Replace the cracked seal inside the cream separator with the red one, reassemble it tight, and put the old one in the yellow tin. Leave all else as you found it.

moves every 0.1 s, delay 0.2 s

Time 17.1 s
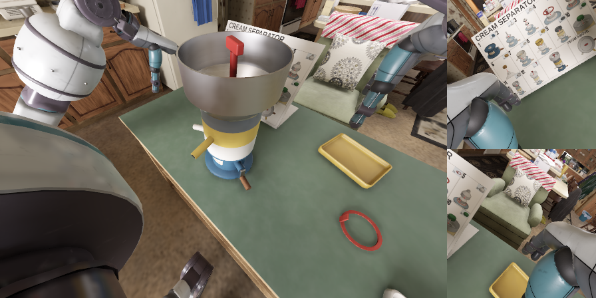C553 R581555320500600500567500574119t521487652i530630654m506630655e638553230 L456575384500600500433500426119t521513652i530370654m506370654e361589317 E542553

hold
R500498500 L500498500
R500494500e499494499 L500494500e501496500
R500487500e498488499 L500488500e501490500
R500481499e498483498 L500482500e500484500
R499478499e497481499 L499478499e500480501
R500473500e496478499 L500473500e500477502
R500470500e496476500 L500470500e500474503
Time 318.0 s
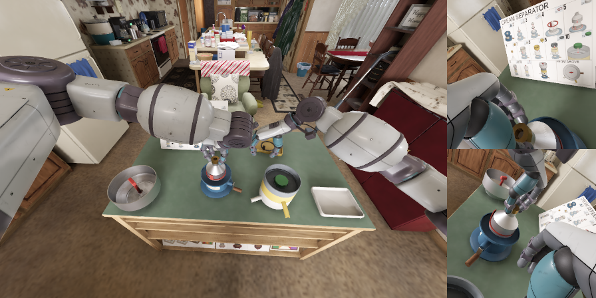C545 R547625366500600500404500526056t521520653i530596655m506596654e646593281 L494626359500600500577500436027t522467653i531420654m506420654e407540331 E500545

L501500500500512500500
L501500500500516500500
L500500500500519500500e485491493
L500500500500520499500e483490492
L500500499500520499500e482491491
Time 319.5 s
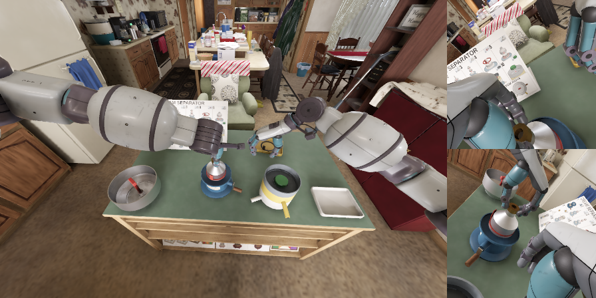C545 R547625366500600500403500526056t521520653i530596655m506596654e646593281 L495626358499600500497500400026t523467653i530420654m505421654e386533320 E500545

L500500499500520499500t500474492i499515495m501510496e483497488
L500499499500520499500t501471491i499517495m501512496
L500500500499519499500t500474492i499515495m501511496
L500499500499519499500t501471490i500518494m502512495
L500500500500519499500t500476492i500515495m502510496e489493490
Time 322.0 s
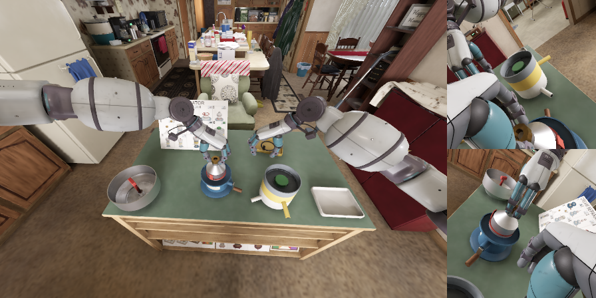C545 R547624366500600500404500526056t521520653i530596655m506596654e646593281 L494626357501600501401501516026t523467653i530421654m506421655e375539313 E500545

L500500500500520501500
L500500500500520501500
L500500500499520501500
L500500500499520501500e517504511
L500500500499520501500e518502511
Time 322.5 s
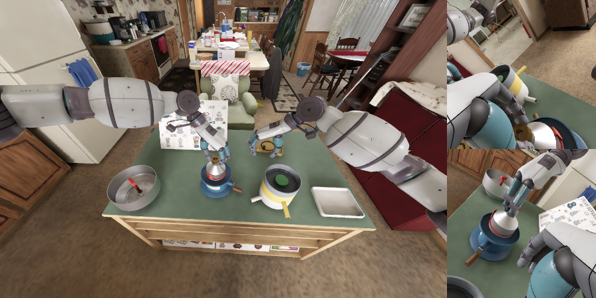C545 R547624366500600500404500526056t521520653i530596655m506596654e646593281 L494625357501600501412501548026t523467653i530421654m506421655e381544317 E500545

L500500500500519501500e518502511
L500501500500520501500e518504512
L500500500500520501500e518503512
L500500500499520501500e519502511
L500501500499520501500e520501511
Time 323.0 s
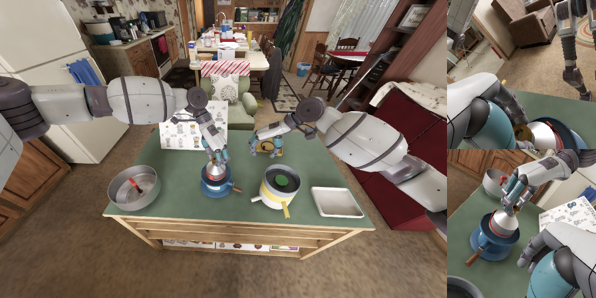C545 R547625366500600500404500526056t521520653i530596655m506596654e646593281 L494626358501600501431500572026t523467653i530421654m506421655e387545321 E500545

L500501501500520501500
L501501500500520502500
L501501500500520502500
L501501501500520501500e520499509
L500501501500519501500e519498509
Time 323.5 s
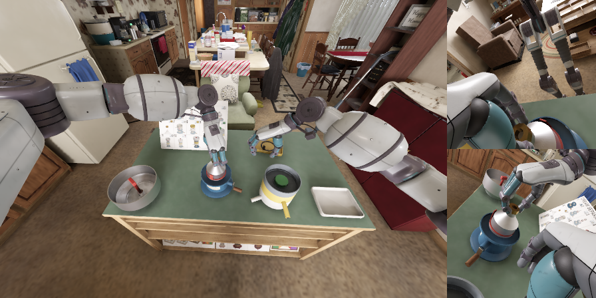C545 R547625366500600500404500526056t521520653i530596655m506596654e646593281 L494626358501600500463500593026t523467653i530421654m506421655e397546327 E500545

L500500501500520502500e519497508
L500500500500520502500e519498508
L500500501500520501500e519491507
L500500500500520501500e518490507
L500500500501520501500e517492507
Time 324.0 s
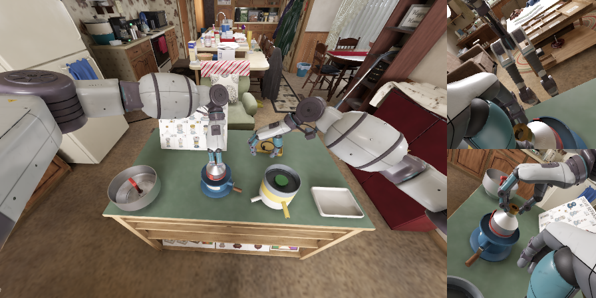C545 R547625367500600500404500526056t521520653i530596655m506596654e646593281 L494626358501600499495501600026t523467653i530421654m506421655e406545330 E500545

L500501500501520502500e516496506
L500501500500520502500e515497505
L500501500500517501500e513497504
L500501500500513501500
L500501500501507501500
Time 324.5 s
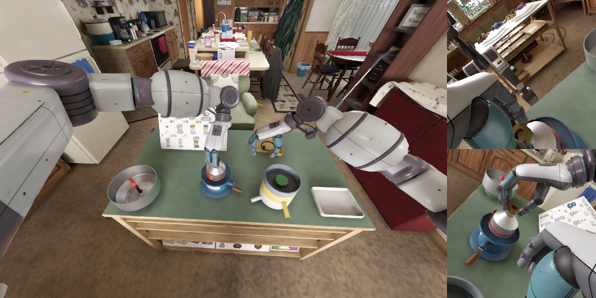C545 R547625366500600500403500526056t521520653i530596655m506596654e646593281 L493626358501600499528501596026t523467653i530421654m506421655e413542333 E500545

Lt500466488m501514494
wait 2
Lt500479494i499512497m500509497
Lt500496499i500502499m500502499
Lt500501500i500499500m500499500
hold
Lt500501500m500499500
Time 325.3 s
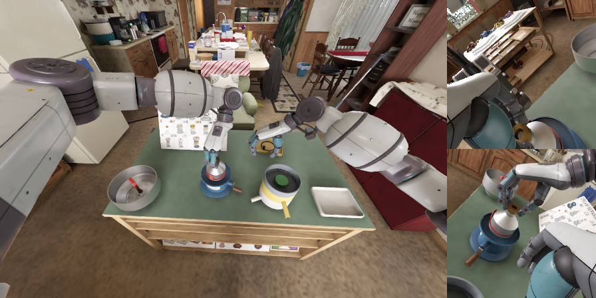C545 R547625366500600500404500526056t521520653i530596655m506596654e646593281 L493626358501600500534500594028t523468653i531420654m506420655e414541333 E500545

Li500499500m500499500
Lt500503500i500496500m500496500
Lt499507500i499491500m500490500
Lt498510500i499486500m500488499
Lt499509500i499488500m500489499
Lt499505500i500494500
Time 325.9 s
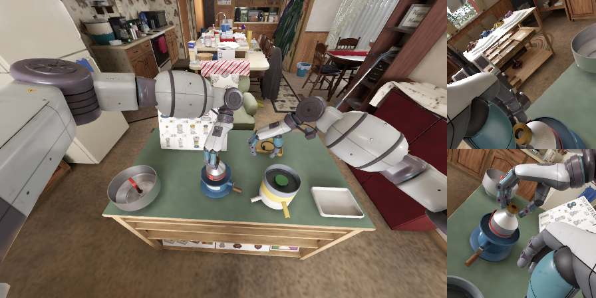C545 R547625366500600500404500526056t521520653i530596655m506596654e646593281 L493626358500600500534500594045t522476653i530410654m506410655e414542333 E500545

Lm500497500
hold
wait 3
L500500500500495500500
L500499499500488500500
L500499499500482500500
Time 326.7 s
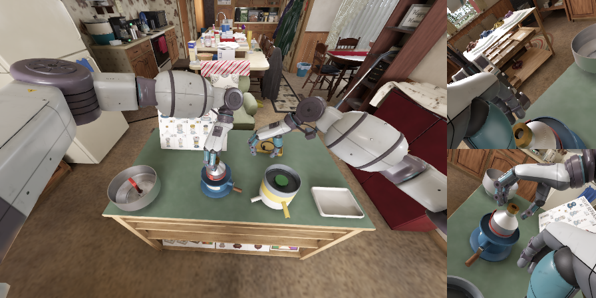C545 R547625366500600500404500526056t521520653i530596655m506596654e646593281 L493626358500600500534500594056t521481653i530404654m506404654e414542333 E500545

L500499500500477500500e485502495
L499500500500468500500e477502491
L499500499500459499500e467502487
L499500499500454499500e460503483
L499501498499453499500e457503480
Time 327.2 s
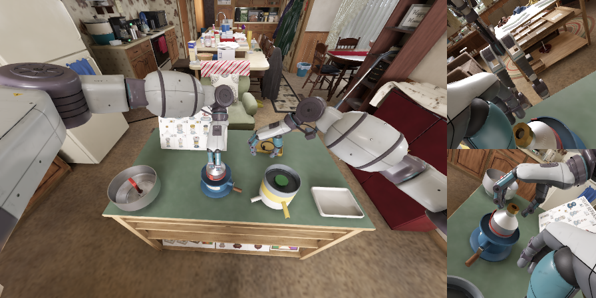C545 R547625367500600500404500526056t521520653i530596655m506596654e645593281 L493626358499600501485499599056t521481653i530404654m506404654e404543330 E500545

L500499499500452498500e456500478
L501500499500452498500e456496475
L501500499500452498500e459493475
L501499500501453498500e463486475
L501500500501455498500e469482477
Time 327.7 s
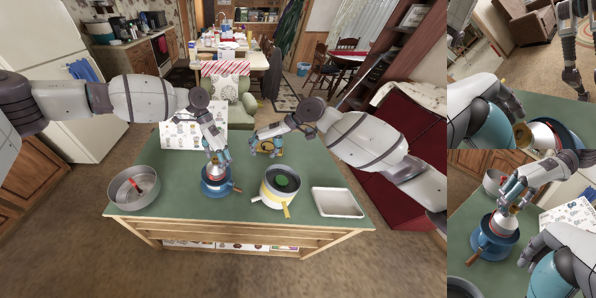C545 R547625367500600500404500526056t521520653i530596655m506596654e646593281 L494626358499600500417499556056t521481653i530404654m506404654e385541320 E500545

L501499500501457498500e476475480
L501498500501462498500e486469485
L501501499500469499500e495468491
L501499500501474499500e504463495
L501500500501476500500e508460497
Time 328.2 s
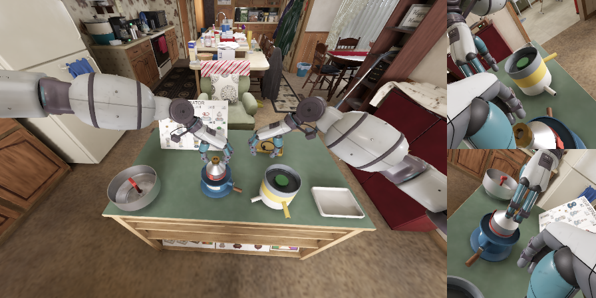C545 R547624366500600500403500526056t521520653i530596655m506596654e646593281 L495626358500600500400500490056t521481653i530404654m506404654e376528312 E500545

L500500499501477500500e509468498
L500500498500479500500e501487497
L500500499500479500500e491510496
L500501500501479500500e485528496
L500502501501476500500e482542496
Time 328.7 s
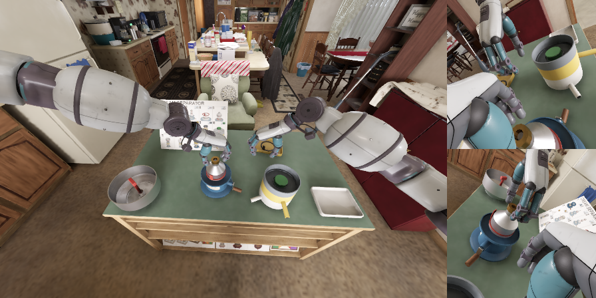C545 R547625367500600500404500526056t521520653i530596655m506596654e645593281 L495627358500600499412499453056t521481653i530404654m506404654e377519311 E500545

L500499502501470500500e487540498
L500498502501464500500e497532503
L501499501501458500500e509524511
L501500501501455501500e520519518
L502500501501453501500e531514524
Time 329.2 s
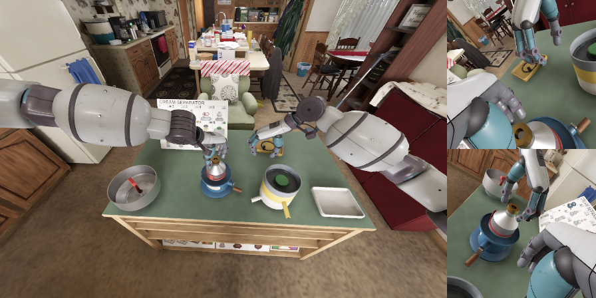C545 R547624366500600500403500526056t521520653i530596655m506596654e646593281 L495626358501600499449500414056t521481653i530404654m506404654e374534311 E500545

L501501501501453501500e539511528
L501502500500453502500e544510530
L500502500500453502500e549505530
L500499501500452502500e550502527
L500500500500454502500e547507523
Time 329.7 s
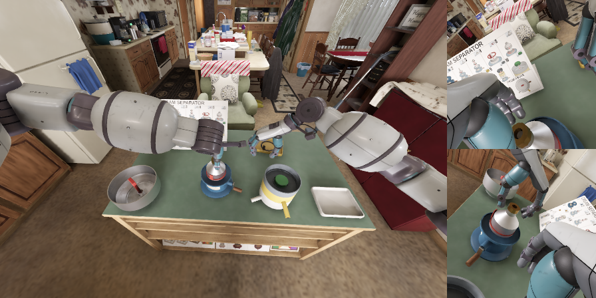C545 R547624366500600500403500526056t521520653i530596655m506596654e646593281 L495626358502600500528499404056t521481653i530404654m506404654e390540323 E500545

L500501500499462503500e539505518
L500500500499472503500e532492513
L499500500499484502500e520487508
hold
hold
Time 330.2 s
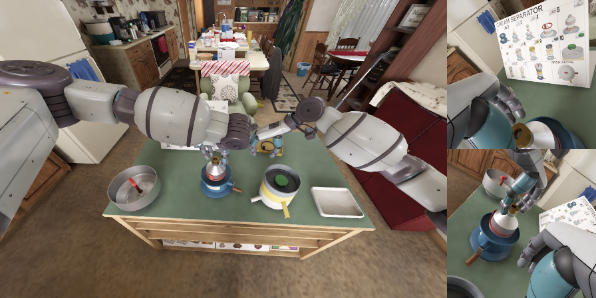C545 R547625367500600500404500526056t521520653i530596655m506596654e646593281 L495626359501600501576500435056t521481653i530404654m506404654e406540331 E500545

hold
L500499500
Lt500496500i500503500m500503500
Lt500494500i500504500m500505500
Li500504500
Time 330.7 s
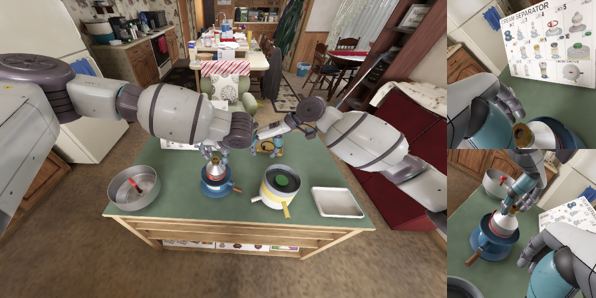C545 R547625366500600500404500526056t521520653i530596655m506596654e646593281 L495626359500600500577500436055t521480653i530405654m506404654e407539331 E500545

Lt500496500i500504500m500504500
Lt500496500i500504500m500504500
Li500504500m500504500
Lt500496500i500504500m500504500
Lt500496500i500504500m500504500
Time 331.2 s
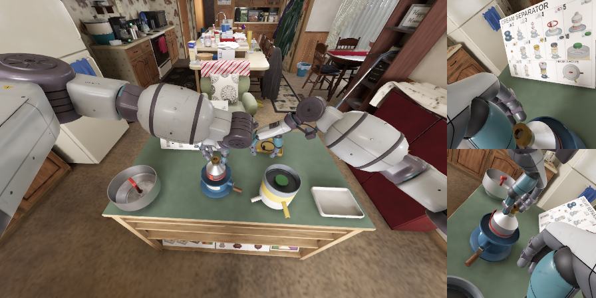C545 R547625366500600500404500526056t521520653i530596655m506596654e646593281 L495626359500600500577500436041t522473653i530411654m506412654e407539331 E500545

Lt500496500m500504500
Lt500496500i500503500m500504500
Lt500496500i500503500m500504500
Lt499499500i500504500m500504500
Lt499501500m500499500
Lt500493498m500502499
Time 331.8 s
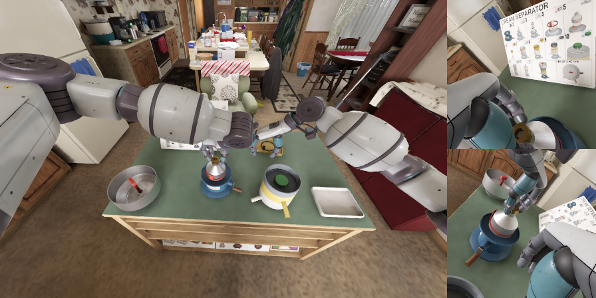C545 R547625366500600500404500526056t521520653i530596655m506596654e646593281 L495626359500600500577500436031t522469654i530418654m506417654e407539331 E500545

Lt502479494i500510497m500506498
Lt502473492i500514496m500509497
hold
Li499514496m501509497
L500500500500504500500
L500500500500508500500
L499500500500513500500
L499500500500516500500t502474492i499515495
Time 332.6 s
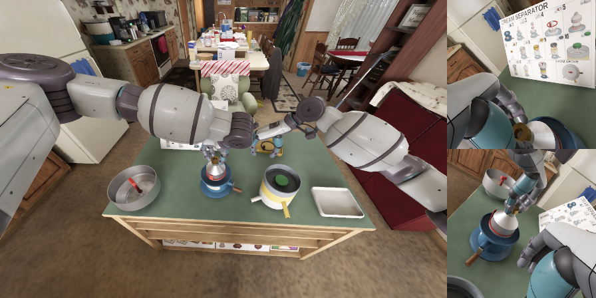C545 R547625366500600500404500526056t521520653i530596655m506596654e646593281 L495626359500600500574500433027t522466653i530419654m506418654e407539330 E500545

L500500500500518500500t502471490i499517494m500510496e486492493
L500500500500519499500t503467489i499519494m500512496e485492492
L500500500500519499500t503466488i500520493e483492492
L500500500500519499500e482495492
L500500500500519500500t502466488e482495491
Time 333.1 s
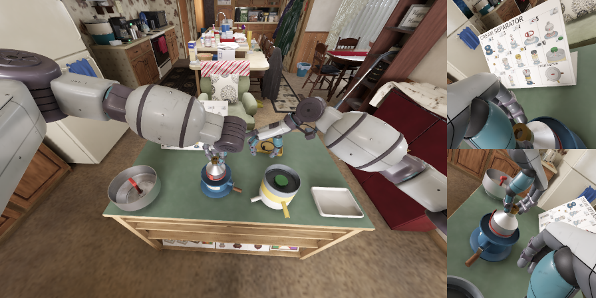C545 R547625367500600500404500526056t521520653i530596655m506596654e646593281 L495627359499600500552500415026t523465653i529419654m505419654e400536328 E500545

L500501500500519500500e482495490
L499500500500519499500e481495489
L499500500500518499500e481497490
L499500500500515499500e484498491
L500500500501512499500
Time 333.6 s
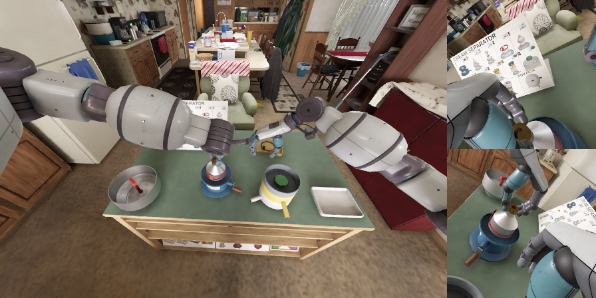C545 R547625367500600500404500526056t521520653i530596655m506596654e646593281 L495626359499600500522500403025t523465653i531420654m505418654e392533324 E500545

hold
hold
hold
Lt500473491i499516495m502511496
L500500501500501500500t500474491i499515495
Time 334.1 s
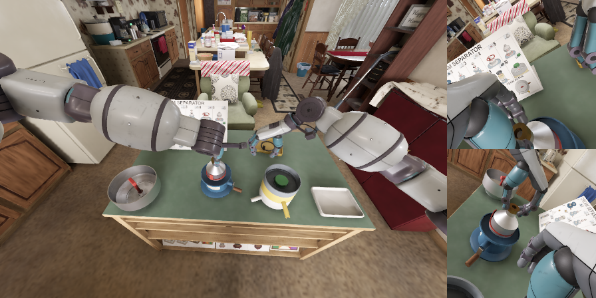C545 R547625367500600500404500526056t521520653i530596655m506596654e646593281 L495626358500600501509501400025t523465653i531420654m505418654e389533322 E500545

Lt500470489i499517494m501512495
Lt501467488i498519494m501513495
hold
L500501501500501500500
L500501501500503500500
L499501500500507500500
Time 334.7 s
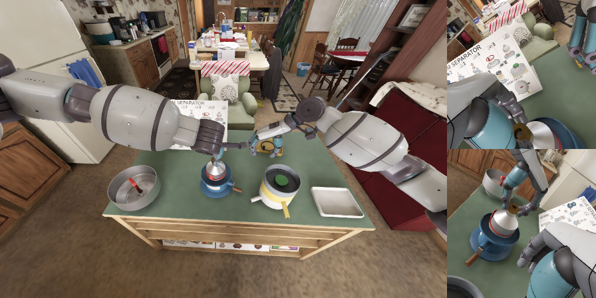C545 R547625367500600500404500526056t521520653i530596655m506596654e646593281 L495626358500600500508500400025t522465653i530420654m505418654e388533321 E500545

L499501500500510500500
L499501500500512500500
L500501501500512500500e490496493
L500501501500513500500e490496493
L499501501500513500500e489496492
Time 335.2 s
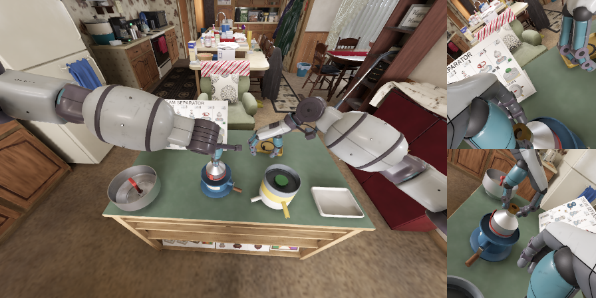C545 R547625367500600500404500526056t521520653i530596655m506596654e646593281 L495626358499600500492500400025t522465653i530420654m505418654e385532319 E500545

L499501501500513499500e488498492
L499500501500513499500
L500500501500511499500
L500500501500509500500
L500500501500506500500
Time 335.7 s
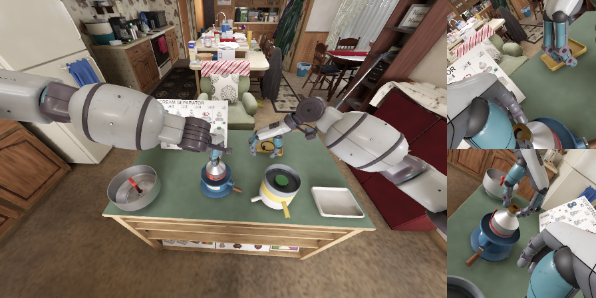C545 R547624366500600500403500526056t521520653i530596655m506596654e646593281 L495626358500600500471500404025t522465653i530420654m505418654e380530315 E500545

hold
hold
L500501501500503500500
L500501501500505500500
L500500501500509500500
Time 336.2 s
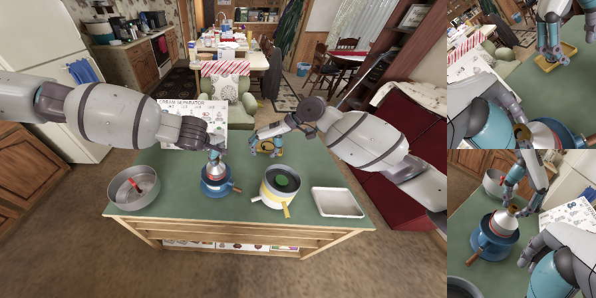C545 R547624366500600500404500526056t521520653i530596655m506596654e646593281 L495626358500600500465500406025t522465653i530420654m505418654e379530314 E500545

L499500501500511500500
L499500501500513499500e493494493
L499501501500513499500t500467488
L500501501500513500500
L500501501500512500500
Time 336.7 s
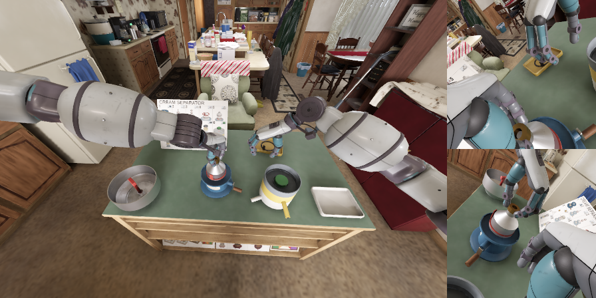C545 R547625367500600500404500526056t521520653i530596655m506596654e646593281 L495626358500600500448500414025t522465653i530420654m505418654e376528312 E500545

L500501501500510500500
L499501501500507499500
L499501501500504499500
hold
hold
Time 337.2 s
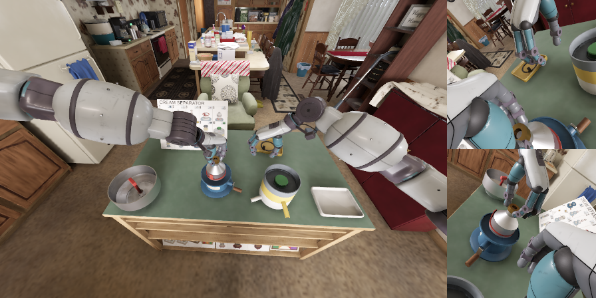C545 R547625367500600500404500526056t521520653i530596655m506596654e646593281 L495626358500600500436500423025t522465653i530420654m505418654e375526311 E500545

L500501501500503500500
L500501501500506500500
L500501501500509500500e502490500
L500500501500511500500
L501500501500512500500
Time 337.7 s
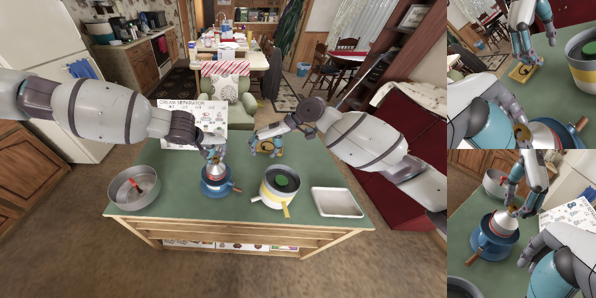C545 R547624367500600500404500526056t521520653i530596655m506596654e646593281 L495626358500600500431500428025t522465653i530420654m505418654e375524311 E500545

L501500501500512500500e501495499
L500500501500513500500e497503498
L499500501500513500500e496508498
L500501501500510500500e494509498
L500501501500507499500e497507499
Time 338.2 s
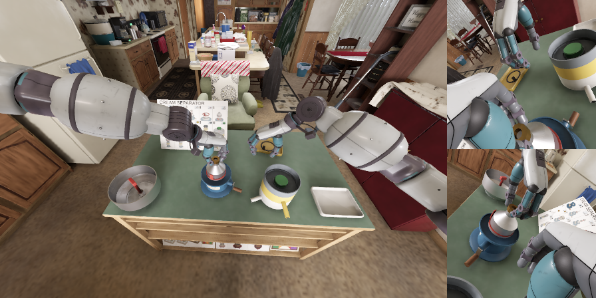C545 R547625367500600500404500526056t521520653i530596655m506596654e646593281 L495627358500600500417500444025t522465653i530420654m505418654e375523310 E500545

L500501501500504499500e497505499
hold
hold
hold
hold
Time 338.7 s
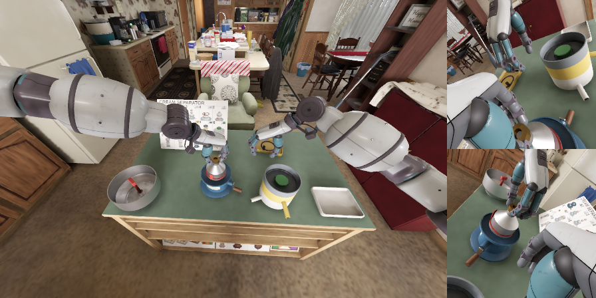C545 R547624366500600500404500526056t521520653i530596655m506596654e646593281 L495626357500600500414501450025t522465653i530420654m506418654e373525309 E500545

L500501501500503500500
L500501500500506500500
L500501501500509500500
L500501501500511500500
L500500501500512500500
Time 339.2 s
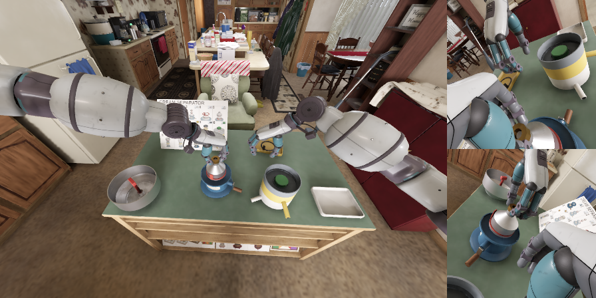C545 R547624366500600500404500526056t521520653i530596655m506596654e646593281 L494626357500600500410500456025t522465653i530420654m506418654e374524309 E500545

L500500501500513500500
L500500501500513500500m501514494
L500500501500513500500
L500500501500510500500e500510502
L501500501499508500500e501507502
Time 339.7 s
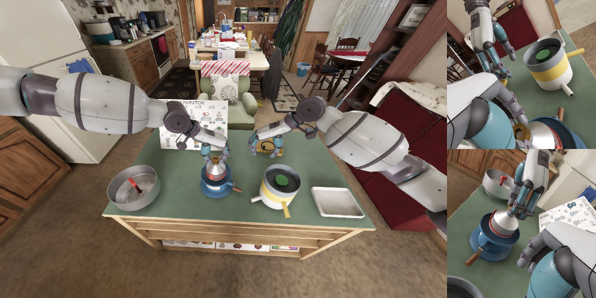C545 R547624366500600500404500526056t521520653i530596655m506596654e646593281 L494626357500600501404500474025t522465653i530420654m505418654e374526310 E500545

hold
hold
hold
hold
hold
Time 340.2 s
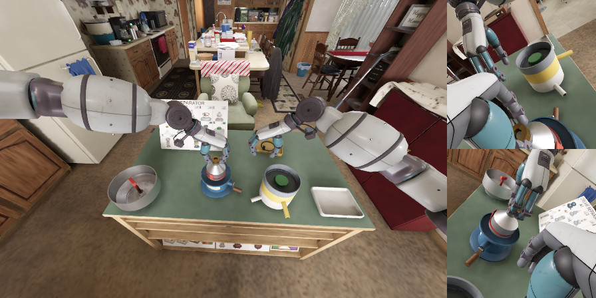C545 R547625367500600500404500526056t521520653i530596655m506596654e646593281 L494626358500600500402500483025t522465653i530420654m505418654e374529311 E500545

L500500501500503500500
L500500501500505500500
L500500501500509500500
L501500501500511500500
L501500500500512499500
L501501500500513499500
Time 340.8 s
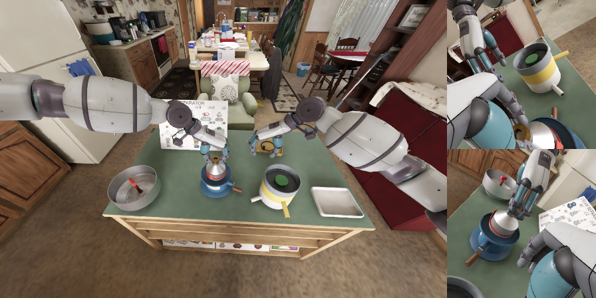C545 R547625367500600500404500526056t521520653i530596655m506596654e646593281 L494626358500600500400500491025t522465653i530420654m505418654e374533311 E500545

L501501500500513500500e504510504
L501501501500513500500e506507505
L501501501500510500500e505506505
L500501501500508500500
hold
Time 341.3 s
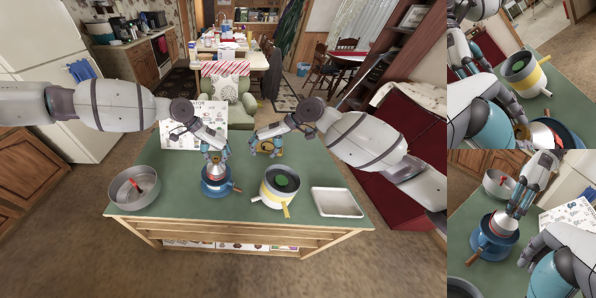C545 R547625367500600500404500526056t521520653i530596655m506596654e646593281 L494627358500600500401500512025t522465653i530420654m505418654e375539313 E500545

hold
hold
L501501500
hold
L501501500500502500500
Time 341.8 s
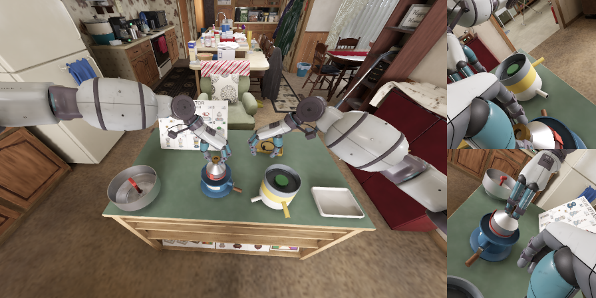C545 R547624366500600500404500526056t521520653i530596655m506596654e646593281 L494626358500600500401500517025t522465653i530420654m505418654e375539313 E500545

L501501500500504500500
L501501500500507500500
L500501500500510500500
L500501500500512500500
L500501501500513500500
L501500501500513500500e510504507
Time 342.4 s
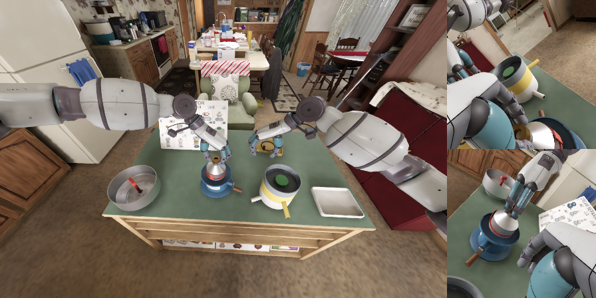C545 R547624366500600500404500526056t521520653i530596655m506596654e646593281 L494626357500600500404500527025t522465653i529420654m505418654e377541314 E500545

L501500501499513500500e510503507
L501500501500511500500e510502507
L501501501500509500500
L501500500500506500500
hold
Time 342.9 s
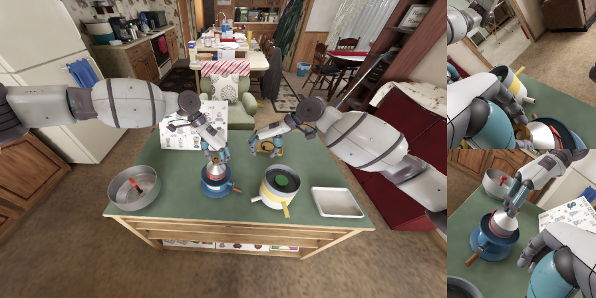C545 R547625366500600500404500526056t521520653i530596655m506596654e646593281 L494626358500600500411500546025t522465653i529420654m505418654e381544317 E500545

hold
L501500501500503500500
L500501500500506500500
L500501500500509500500
L500501500500511500500
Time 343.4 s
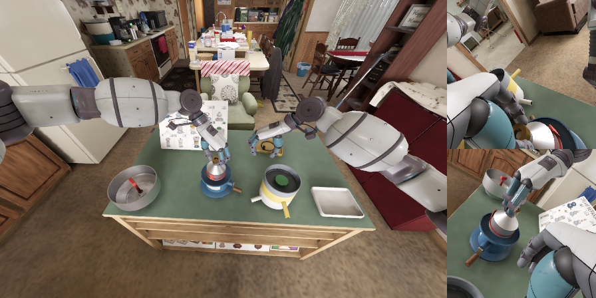C545 R547625367500600500404500526056t521520653i530596655m506596654e646593281 L494626358500600500414500552025t522465653i529420654m505418654e382544318 E500545

L501501500500513500500
L500501500500513500500e512500508
L500501501500513501500
L500500501500513501500t499468489m501515494
L501500500500511500500
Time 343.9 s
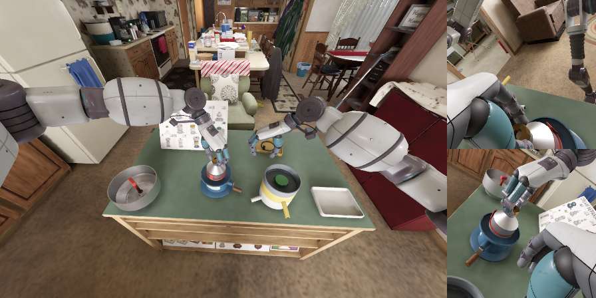C545 R547625366500600500404500526056t521520653i530596655m506596654e646593281 L493626358501600500426500567025t522465653i529420654m505418654e386545321 E500545

L501500500500508500500
hold
hold
hold
L502500500499503500500
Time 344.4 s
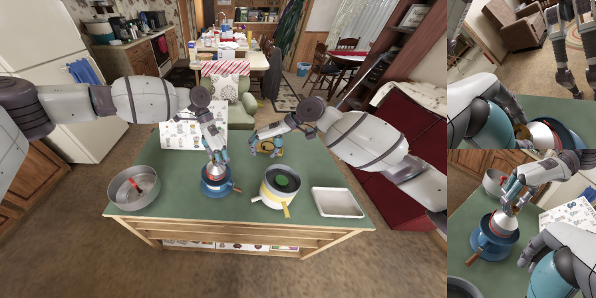C545 R547624366500600500404500526056t521520653i530596655m506596654e646593281 L493626358500600500435500576025t522465653i529420654m505418654e389546322 E500545

L502500501499506500500
L502500501500510500500
L501500500500512500500e512498506
L501500500500513500500
L501500500500513500500t497468488
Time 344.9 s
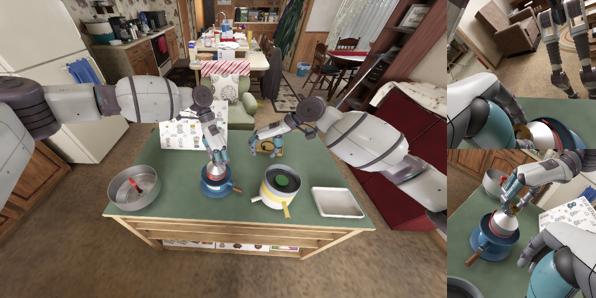C545 R547625366500600500403500526056t521520653i530596655m506596654e646593281 L494626358500600500444500583025t523465653i529420654m505419654e392546324 E500545

L501500500500514500500
L501500500500513500500
L502500500500511501500
L502501500500509501500t494468488
hold
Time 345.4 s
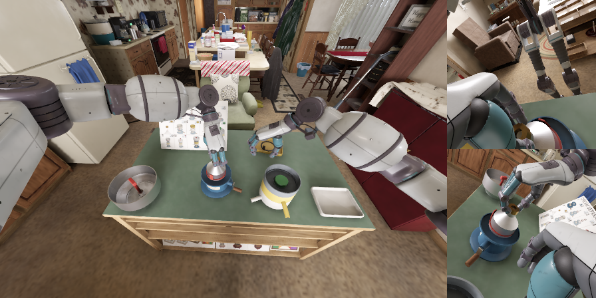C545 R547625367500600500404500526056t521520653i530596655m506596654e646593281 L493627358501600500461500592024t525465653i529420654m505419654e397547327 E500545

hold
hold
L501500500500504500500t492468488m502513494e504496502
L501500500500507500500
L501500500500510500500
L501500500500512500500
